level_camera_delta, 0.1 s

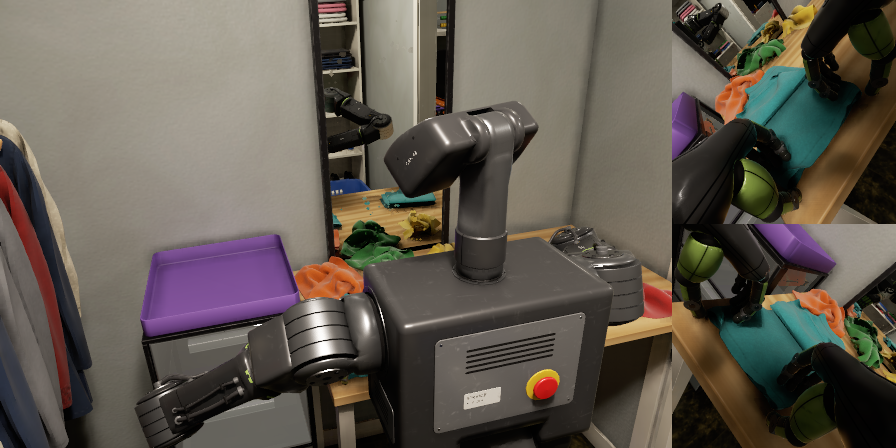R 117 760 956, -7 99 9, -60 -12 79, 33, tips 15 23 124, 21 71 125, 4 71 125, -13 71 121, -28 73 109. L -22 759 925, 3 99 12, -19 12 -97, 34, tips 15 -22 124, 21 -71 125, 4 -71 125, -13 -71 122, -28 -73 110. Base. Camera 1580, -2 40 92, 100 6 0

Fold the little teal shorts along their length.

R501507500500500500499t501502500i500500500m500500500r500498500l500498500 L499507500500500500498t501497499i500500500m500500500r500503500l500503500 B500500500
